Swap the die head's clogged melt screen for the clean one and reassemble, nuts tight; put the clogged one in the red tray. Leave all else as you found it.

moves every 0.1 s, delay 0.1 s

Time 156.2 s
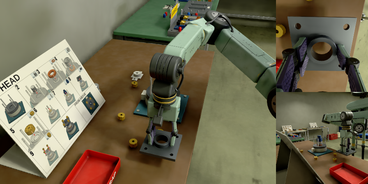C534 R516646395500600500594500467050e565583471

R500525498
R500515500
R501509501
R501503501
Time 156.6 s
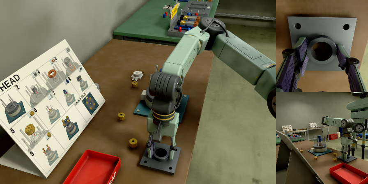C534 R516655395500600500594500467050e564586471

hold
hold
R500500500500500500514
R500500500500500500510
hold
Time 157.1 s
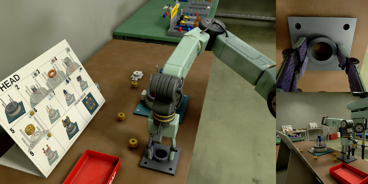C534 R516656395500600500594500467053e564587472

hold
R500496500
R500486500
R500473503
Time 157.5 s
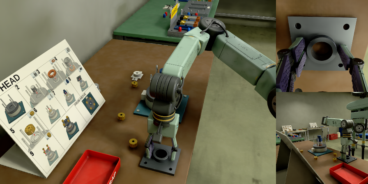C534 R516655395500600500594500467061e564587472

R501461507
R501456515500500500514
R503456525
R504460534
